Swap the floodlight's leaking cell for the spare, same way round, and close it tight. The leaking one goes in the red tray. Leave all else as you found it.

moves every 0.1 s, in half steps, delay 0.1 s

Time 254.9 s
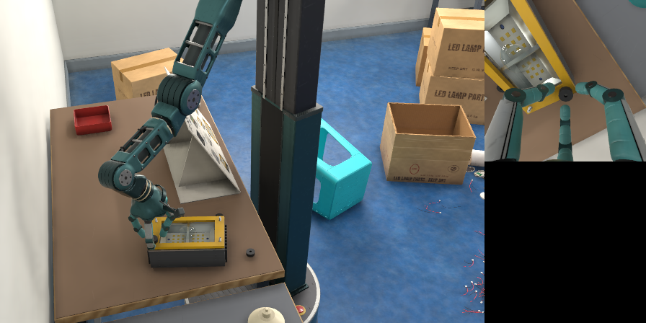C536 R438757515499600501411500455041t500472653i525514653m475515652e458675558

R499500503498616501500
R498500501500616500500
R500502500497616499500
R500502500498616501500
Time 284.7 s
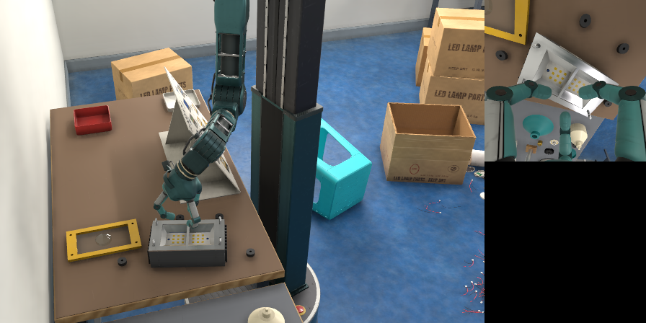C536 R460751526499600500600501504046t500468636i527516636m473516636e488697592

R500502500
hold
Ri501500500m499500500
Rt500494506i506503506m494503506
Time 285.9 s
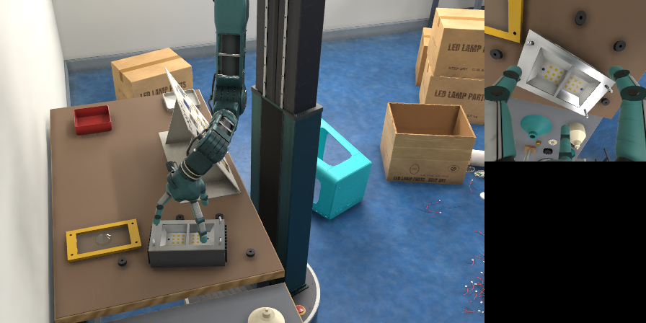C536 R461752527500600500600500503148t500416653i573542652m427542652e488697592

Rt500506500i497498500m503498500
R500504500t500513500i492495500m508496500
R500506500t500512500i489494500m511494500
R500508500t500509500i490494500m510494500
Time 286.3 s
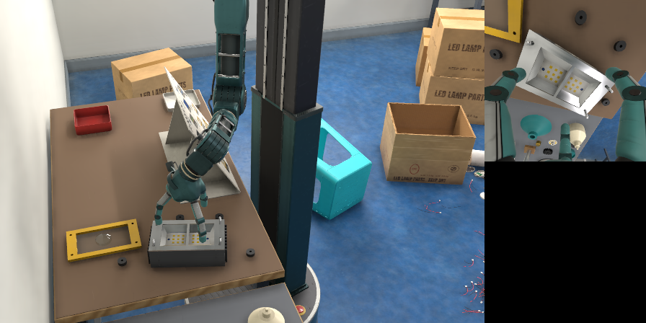C536 R461752527500600500600500503135t500425653i566538653m433539653e488697592

R502508499t500505500i490494500m510494500
R502508499t500504500i490494500m510494500
R500508500t500505500i490494500m510494500
R500508500t500507500i490494500m510494500
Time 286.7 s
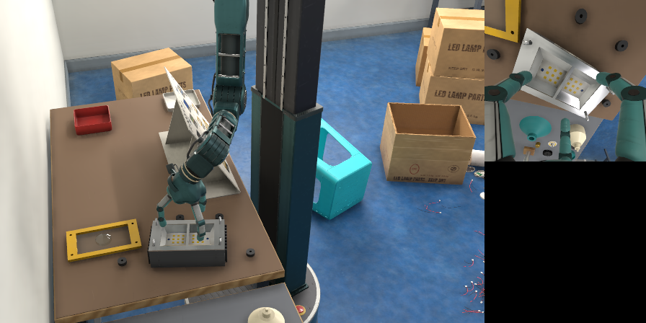C536 R462754526500600500600500503110t500433653i553531652m446531653e488697592

R500510500t500508500i490494500m510494500
R500508500t500508500i490494500m510494500
R500508500t500508500i490494500m510494500
R500508500t500509500i490494500m510494500
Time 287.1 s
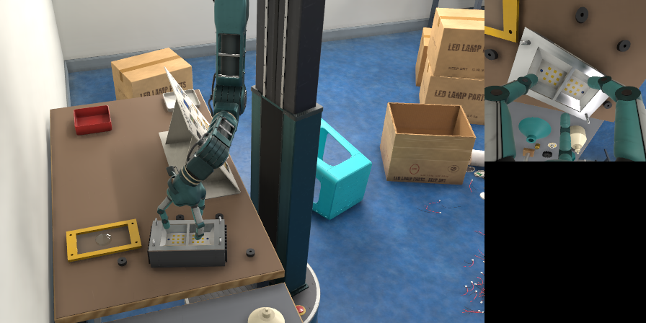C536 R461756526500600500600500503085t500443653i541524652m459524653e488697592

R500510500t500508500i490494500m510494500
R500508500t500510500i489494500m511494500
R500508500t500512500i489494500m511494500
R500508500t500512500i489494500m511494500
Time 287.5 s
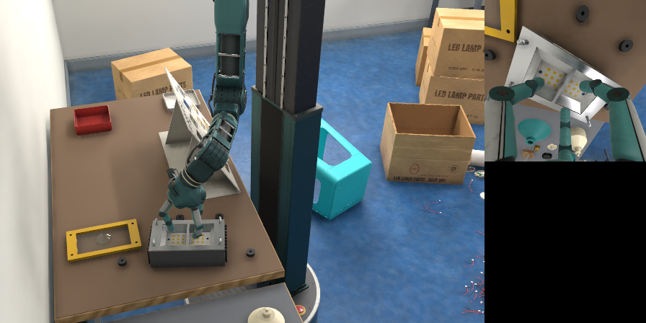C536 R461757526500600500600500503058t500455653i529517653m471517653e488697592

R500508500t500513500i495497500m505497500
R500508500t500513500i495497500m505497500
R500508500t500513500
R500510500t500505498i491495497m509495497
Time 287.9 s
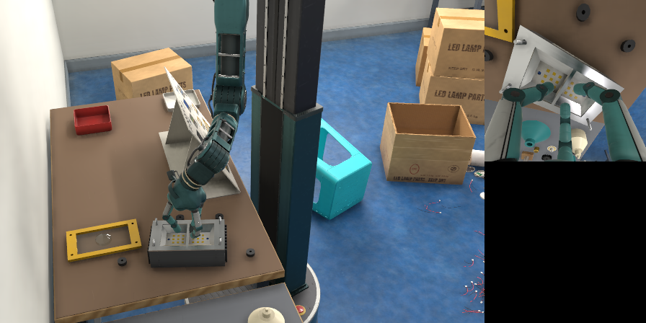C536 R462759526500600500600500503034t500472653i521512653m479512653e488697592

R500514500t500502500i499499500m501499500
R500522500t500502500
R500528500
R500520500
